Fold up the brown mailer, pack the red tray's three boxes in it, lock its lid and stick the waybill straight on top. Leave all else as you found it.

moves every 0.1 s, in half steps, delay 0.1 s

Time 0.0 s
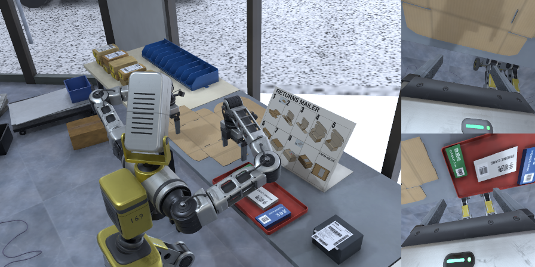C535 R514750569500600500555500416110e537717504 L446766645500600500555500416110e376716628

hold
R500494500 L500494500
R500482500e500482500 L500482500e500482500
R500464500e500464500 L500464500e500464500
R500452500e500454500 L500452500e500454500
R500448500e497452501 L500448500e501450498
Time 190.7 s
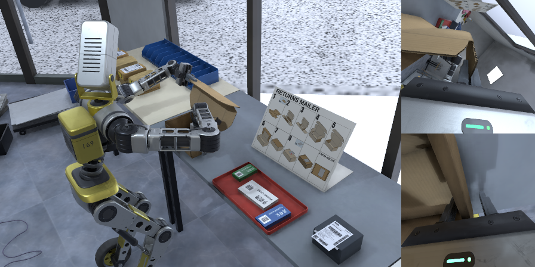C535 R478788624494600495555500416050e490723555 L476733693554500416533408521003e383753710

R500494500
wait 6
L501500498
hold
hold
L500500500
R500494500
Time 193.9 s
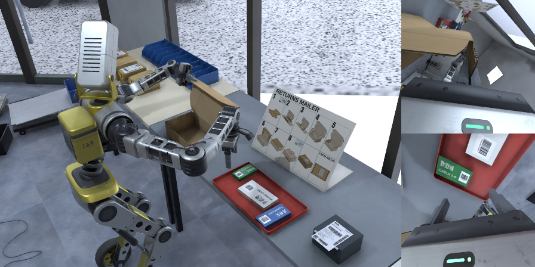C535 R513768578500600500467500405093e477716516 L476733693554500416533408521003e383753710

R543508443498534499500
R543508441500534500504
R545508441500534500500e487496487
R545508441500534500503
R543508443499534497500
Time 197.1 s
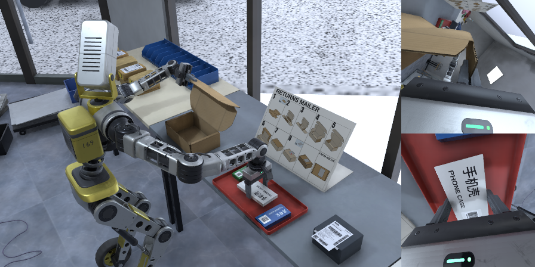C535 R534784550500600500420500440078e474719511 L476733693554500416533408521003e383752710

R461456561499502502500
R462458563e509484511 Le499500502
R461466567502502501500
R457476570
R452482573500502500500
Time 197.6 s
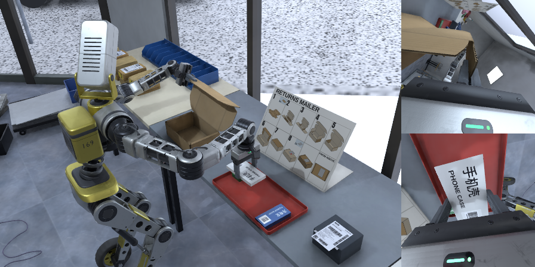C535 R524772566500600500419500441078e475716512 L476733693554500416532408521003e383752710

R452482573
R453484571
R455484571501502503500
R455482571
R455482571500502500500e521484543
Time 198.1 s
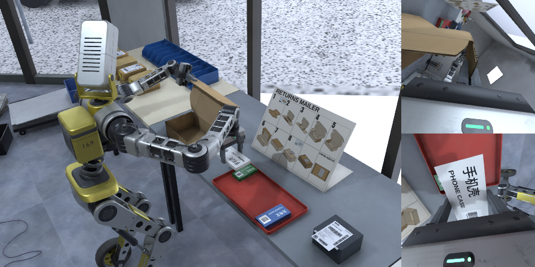C535 R511768585500600500418500442078e480715520 L476733693554500416533408521003e383752710

R453488571
R453496571
R453500571
R452500573502502501500
R454500573
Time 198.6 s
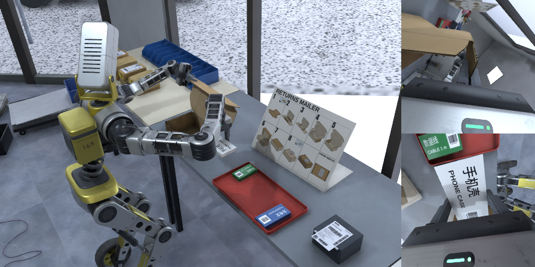C535 R498765604500600500418500443078e486713534 L476733693554500416533408521003e383753710

R454500573
R454498573500502500500
R452498573
R451500570
R453500571
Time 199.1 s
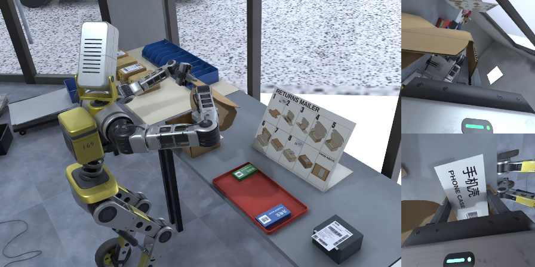C535 R486765624500600500417500445078e490712552 L476733693554500416533408521003e383753710

R452498573500502500500
R454500575
R455510571e488496572
R459522564502500501500
R468544550
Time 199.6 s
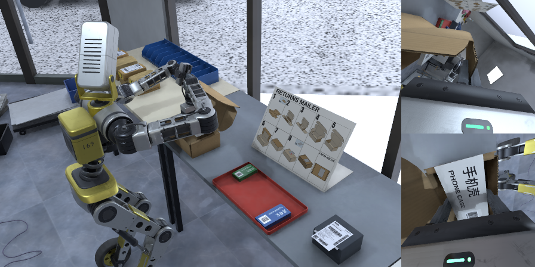C535 R473766644500600499416500446078e488711573 L476733693554500416533408521003e383753710

R478566533
R490568518
R496560505
R500556500
R501556498
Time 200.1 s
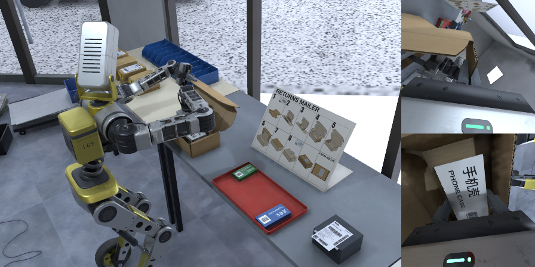C535 R468781652500600500416500446078e486719582 L476733693554500416533408521003e383753710

R500544500
R500528500
R500512500
hold
hold
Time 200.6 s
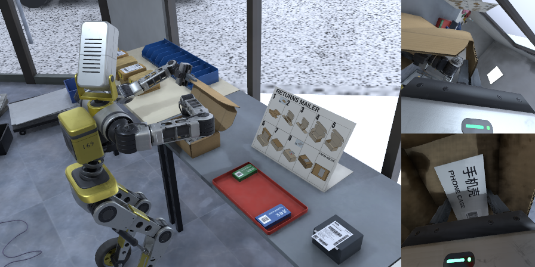C535 R467791651500600500416500446078e486724583 L476733693554500416533408521003e383753710

R500500500500500500518
hold
hold
hold
R502494501
R502466501
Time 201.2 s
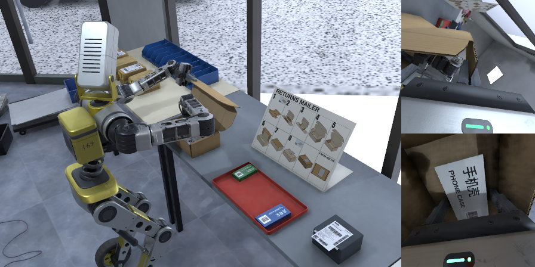C535 R468791651500600500416500446096e486724583 L476733693554500416533408521003e383753710

R502434501
R501420498
R502420494
R514430477
R528444455
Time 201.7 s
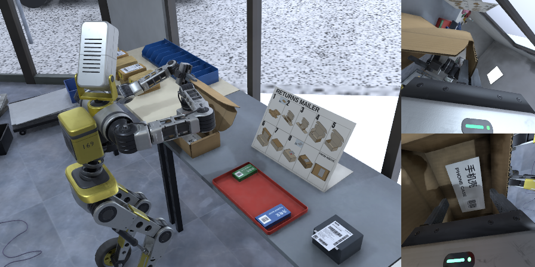C535 R468775651500600500416500446096e486716581 L476733693554500416533408521003e383753710

R539466439500508500500
R541484434500516500500
R540494431498518499500
R541496427498518499500
R541498427500518500500e501494422
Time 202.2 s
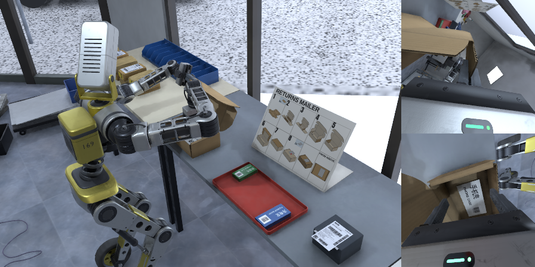C535 R477766635500600500412500453096e490712564 L476733693554500416533408521003e383753710

R541498429499520502500
R542500426499526502500
R546504419500530500503
R549506417498532499500
R549504417498532499500
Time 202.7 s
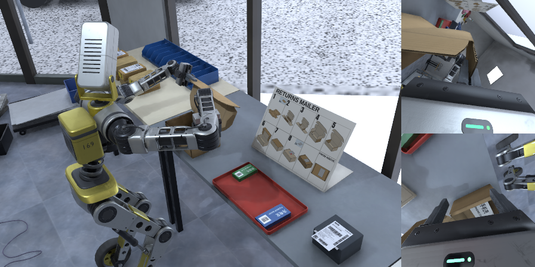C535 R489766615500600501403500474096e488712543 L476733693554500416533408521003e383753710

R549504417500534500495
R547504417500534500500e472498432
R549504417498532499500
R549504417498532499500
R549506417500532500500
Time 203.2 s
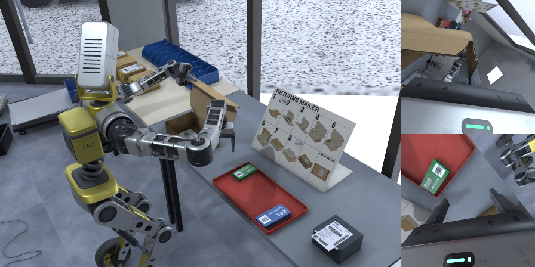C535 R502767593500600500400500504094e482713523 L476733693554500416533408521003e383753710

R546506419500532500500
R546506419500532500500
R547504417500532500503
R547504417498532499500
R547506417498534499496
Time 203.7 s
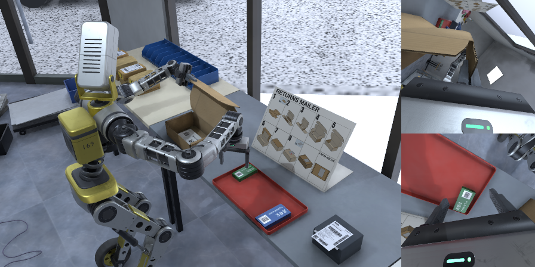C535 R515769570500600501406500534095e474716511 L476733693554500416533408521003e383753710

R547506417500534500500
R549506417500532500500e486496485
R548504419498532499500
R548504419498532499500
R549504417500532500500
